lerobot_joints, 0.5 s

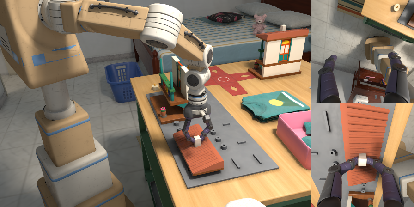R joints 87 66 -124 90 -53 -1 -44, 320 -496 860, 0 0 -100, -92 39 0, 13, tips 0 -15 145, 0 15 146. L joints 123 44 -111 114 -83 22 -114, 358 307 1109, 0 0 -100, 0 -100 0, 126, tips 0 75 146, 0 -74 147. Torso joints 596. Base. Camera -251 -1117 1457, 48 74 -47, 81 -58 -7
{"right_j1.pos": 87.1, "right_j2.pos": 66.1, "right_j3.pos": -123.6, "right_j4.pos": 89.6, "right_j5.pos": -53.2, "right_j6.pos": -1.0, "right_j7.pos": -43.7, "right_grip.pos": 10, "right_thumb_x.pos": 0.0, "right_thumb_y.pos": -14.7, "right_thumb_z.pos": 144.9, "right_index_x.pos": 0.0, "right_index_y.pos": 15.1, "right_index_z.pos": 145.7, "left_j1.pos": 122.8, "left_j2.pos": 44.2, "left_j3.pos": -111.1, "left_j4.pos": 113.5, "left_j5.pos": -83.0, "left_j6.pos": 21.7, "left_j7.pos": -113.5, "left_grip.pos": 100, "left_thumb_x.pos": 0.0, "left_thumb_y.pos": 74.6, "left_thumb_z.pos": 146.0, "left_index_x.pos": 0.0, "left_index_y.pos": -74.1, "left_index_z.pos": 146.5, "t1.pos": 596.2, "forward.pos": 0.0, "left.pos": 0.0, "turn_left.pos": 0.0}

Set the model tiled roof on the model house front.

{"right_j1.pos": 92.2, "right_j2.pos": 68.6, "right_j3.pos": -122.0, "right_j4.pos": 93.2, "right_j5.pos": -59.6, "right_j6.pos": -0.9, "right_j7.pos": -43.0, "right_grip.pos": 0, "right_thumb_x.pos": 0.0, "right_thumb_y.pos": 10.8, "right_thumb_z.pos": 131.5, "right_index_x.pos": 0.0, "right_index_y.pos": -22.2, "right_index_z.pos": 122.3, "left_j1.pos": 122.8, "left_j2.pos": 44.2, "left_j3.pos": -111.1, "left_j4.pos": 113.5, "left_j5.pos": -83.0, "left_j6.pos": 21.7, "left_j7.pos": -113.5, "left_grip.pos": 100, "left_thumb_x.pos": 0.0, "left_thumb_y.pos": 74.6, "left_thumb_z.pos": 146.0, "left_index_x.pos": 0.0, "left_index_y.pos": -74.1, "left_index_z.pos": 146.5, "t1.pos": 596.2, "forward.pos": 0.0, "left.pos": 0.0, "turn_left.pos": 0.0}
